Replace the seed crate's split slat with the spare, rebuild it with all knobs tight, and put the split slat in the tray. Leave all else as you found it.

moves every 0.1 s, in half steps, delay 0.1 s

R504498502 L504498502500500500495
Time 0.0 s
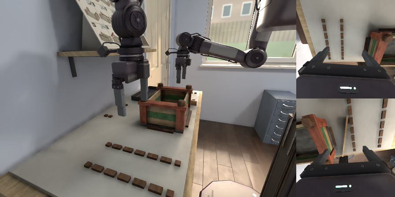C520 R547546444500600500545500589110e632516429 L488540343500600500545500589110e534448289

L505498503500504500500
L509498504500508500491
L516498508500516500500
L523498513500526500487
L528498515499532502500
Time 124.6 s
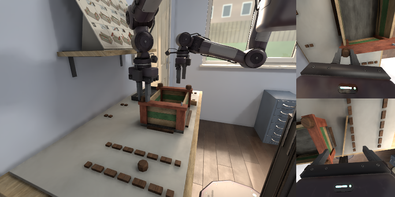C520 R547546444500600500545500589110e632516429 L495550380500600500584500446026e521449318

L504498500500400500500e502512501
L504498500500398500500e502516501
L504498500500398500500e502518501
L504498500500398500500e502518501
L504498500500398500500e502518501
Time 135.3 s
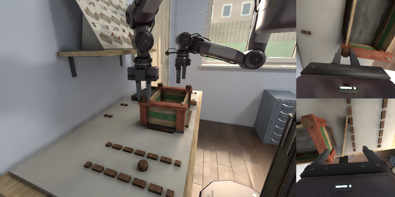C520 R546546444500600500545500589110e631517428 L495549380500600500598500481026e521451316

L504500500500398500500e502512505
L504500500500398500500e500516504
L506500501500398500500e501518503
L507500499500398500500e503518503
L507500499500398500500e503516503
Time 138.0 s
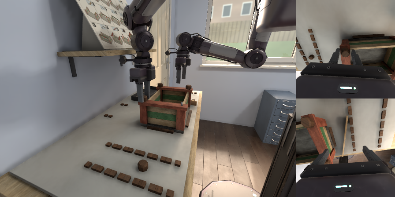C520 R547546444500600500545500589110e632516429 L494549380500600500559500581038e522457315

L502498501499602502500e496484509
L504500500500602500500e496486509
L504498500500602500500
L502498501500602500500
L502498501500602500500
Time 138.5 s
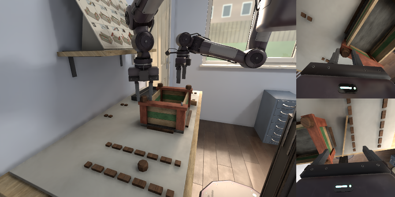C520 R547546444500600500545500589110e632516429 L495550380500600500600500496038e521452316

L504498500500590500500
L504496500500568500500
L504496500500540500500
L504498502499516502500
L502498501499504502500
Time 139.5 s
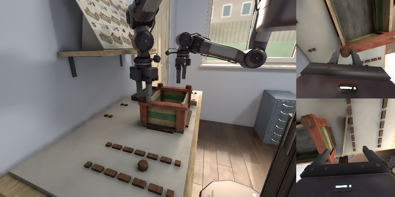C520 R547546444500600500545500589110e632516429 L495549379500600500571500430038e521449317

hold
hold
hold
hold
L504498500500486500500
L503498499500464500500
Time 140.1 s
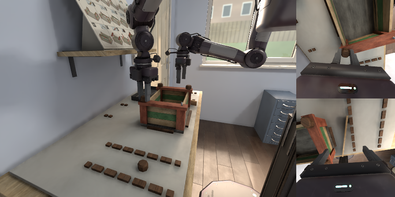C520 R547546444500600500545500589110e632516429 L495549380500600500572500431026e521449317

L503498499500438500500
L504498500500414500500e501510503
L504498500500402500500e501510503
L504498500500398500500e501516503
L504498500500396500500e502518501
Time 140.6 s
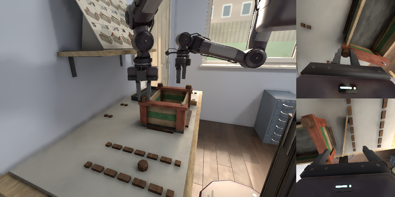C520 R547546444500600500545500589110e632516429 L495549380500600500600500496026e521452316

L504498500500398500500e502516501
L505498498500398500500e503516503
L505498498500398500500e503516503
L507498499500396500500e503516503
L507498499500398500500e502518505
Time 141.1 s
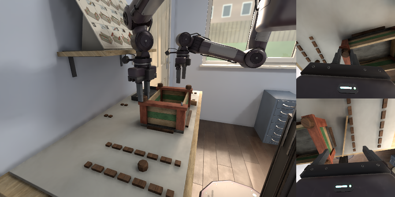C520 R547546444500600500545500589110e632516429 L494549380500600500559500581026e522456316

L506498501500412500500e502514505
L506498501500432500500
L506498501500458500500
hold
hold
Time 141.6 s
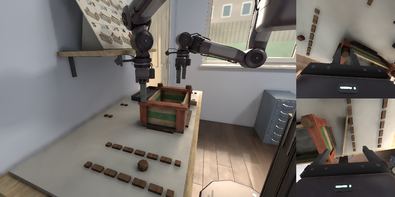C520 R547546444500600500545500589110e632516429 L493549380500600500499500600026e523459315

L508498502500500500514
L508498502500500500512
hold
hold
hold
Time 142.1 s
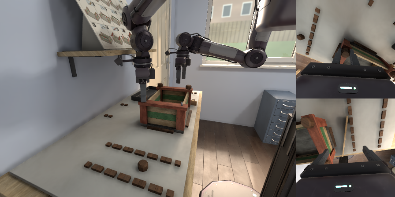C520 R546546444500600500545500589110e632516429 L494549380500600500498500600030e523459315

L504498502
L501498503500502500500
L501498503500516500500
L502498501500536500500
L504498502500560500500
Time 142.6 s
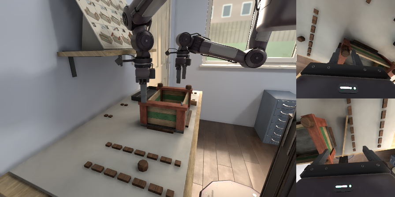C520 R547546444500600500545500589110e632516429 L494549380500600500507500600038e523459315

L504496502500586500500
L504496502500600500500e494482508
L504498502499602502500e494482508
L504498502499602502500e494486508
L504500500500602500500e495486506
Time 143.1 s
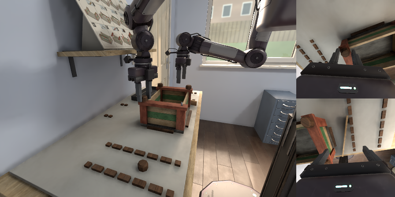C520 R547546444500600500545500589110e632516429 L495549380500600500580500560038e522456316

L502498501500602500500e497484507
L502498501500602500500e496484509
L504498500500602500500
L504498500500602500500
L502496501500590500500
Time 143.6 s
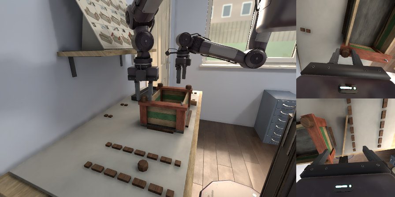C520 R547546444500600500545500589110e632516429 L495549380500600500594500467038e521452317

L502498501500568500500
L504498500500540500500
L502498501499516502500
hold
hold
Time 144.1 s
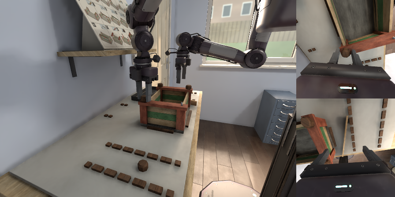C520 R547546444500600500545500589110e632516429 L495549380500600500571500430038e521450317

L504496500500500500462
hold
hold
hold
hold
hold
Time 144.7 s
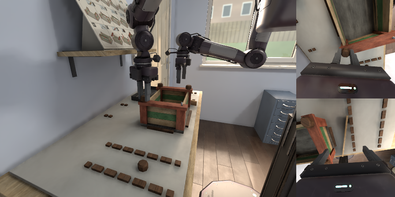C520 R547546444500600500545500589110e632516429 L495549379500600500571500430026e521450317

L502498501500494500500
L502498501500476500500
L502498501500452500500
L502500501500426500500e501508503
L502500501500406500500e501510503
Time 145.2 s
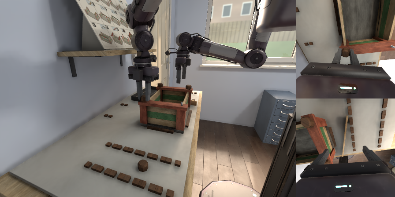C520 R547546444500600500545500589110e632516429 L495549380500600500587500451026e521451317

L503500499500400500500e502516501
L503500499500398500500e503518499
L503500499500398500500e502518501
L504500500500396500500e503518503
L504500500500396500500e503516503
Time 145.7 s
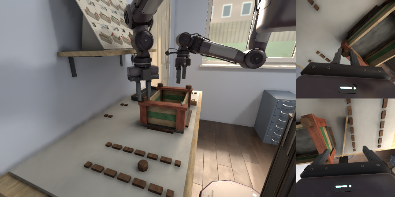C520 R547546444500600500545500589110e632516429 L494549380500600500590500543026e521454316

L504500500500398500500
L504500500500398500500
L506502501500402500500
L506502501500422500500
L505502503500446500500
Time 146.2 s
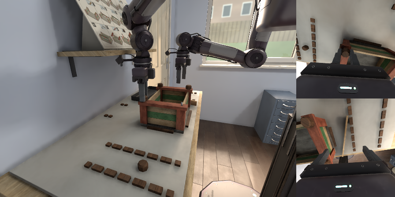C520 R547546444500600500545500589110e632516429 L494549380500600500517500598026e523459315

L505502503500472500500
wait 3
L505500503
hold
L505498503
L505496503
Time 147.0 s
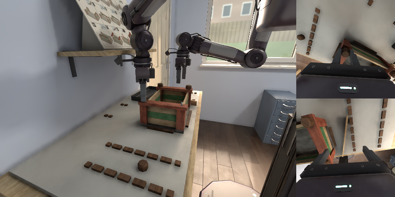C520 R547546444500600500545500589110e632516429 L493549380500600500499500600026e523460315

hold
L505494503
hold
L504498502500500500500
L505498503
hold
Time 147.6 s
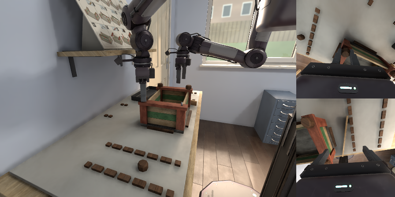C520 R547546444500600500545500589110e632516429 L493549380500600500499500600026e523460315

hold
hold
hold
L505498503500502500515
L505498503500502500512
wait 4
L503498499500502500500
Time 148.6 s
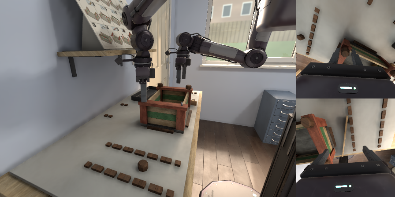C520 R547546444500600500545500589110e632516429 L494549380500600500499500600038e523460315

L503498499500520500500e494486508
L503498499500542500500e491478509
L504496502500568500500e493482510
L504498502499590502500e496486509
L504498502500600500500
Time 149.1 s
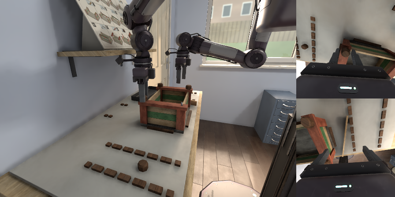C520 R547546444500600500545500589110e632516429 L494549380500600500530500595038e522457316

L504498502500602500500
L502498501500602500500
L503498499500604500500
L503498499500604500500e494480508
L502496501499602502500e495478511
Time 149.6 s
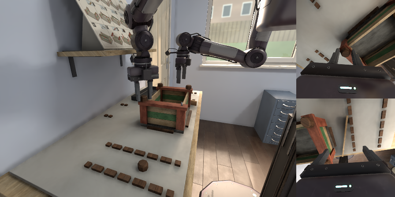C520 R547546444500600500545500589110e632516429 L495549380500600500596500529038e521453316

L504496502500602500500e495482511
L504498502500600500500
L504500500500582500500
L502496501500560500500
L504496502500534500500
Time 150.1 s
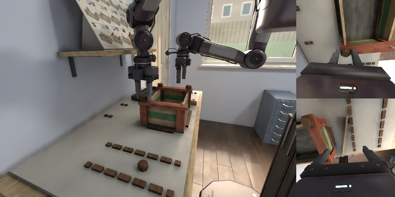C520 R547546444500600500545500589110e632517428 L495549380500600500581500441038e520448318

hold
L503498499
L503498499500498500462
L502498501
hold
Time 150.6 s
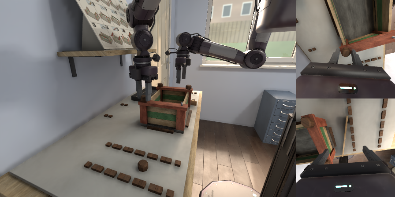C520 R547546444500600500545500589110e632517428 L495549379500600500571500430038e520447318

hold
hold
hold
L504498502499498502500
L504498502499482502500
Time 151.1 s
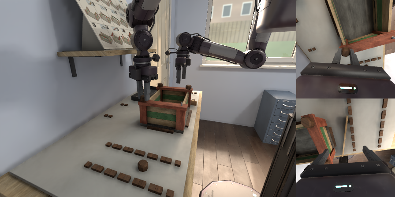C520 R547546444500600500545500589110e632517428 L495549379501600500572499430026e520448318

L504498500500458500500
L504498500502430501500
L504498500500410500500e502512501
L504498500500400500500e500512504
L504500502500398500500e501516503
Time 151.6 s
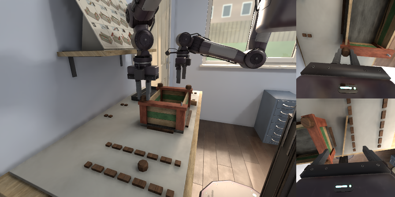C520 R547546444500600500545500589110e632516429 L495548380500600500596500473026e521450317

L504500500500398500500e501520503
L504498502500398500500e503518503
L504498502500398500500e503516503
L504498500500398500500e501516503
L504498500500398500500e501516503
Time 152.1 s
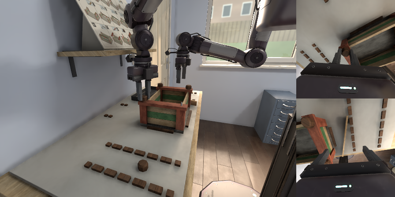C520 R547546444500600500545500589110e632515429 L494549380500600500576500565026e522454316

L504498500500400500500
L504500502500416500500
L504500500500440500500
L504500500500468500500
L504500502500488500500
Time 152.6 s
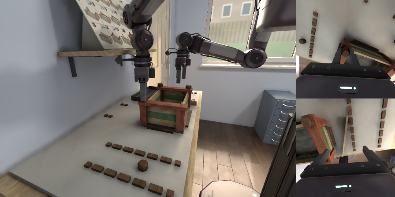C520 R547546444500600500545500589110e632516429 L494549380500600500504500600026e522458315

hold
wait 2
L504498500
L504496500
L504494502
L504492502
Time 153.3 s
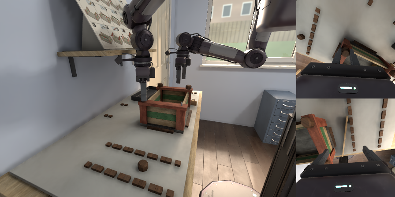C520 R547546444500600500545500589110e632516429 L494549380500600500499500600026e523458315

L504490502
L503492499
L503494499
L502494501
L504494502
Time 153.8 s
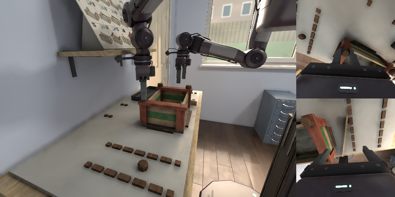C520 R547546444500600500545500589110e632516429 L494547380500600500499500600026e522458315

hold
hold
L503494499
L502490496
L501484489500504500500e497480497
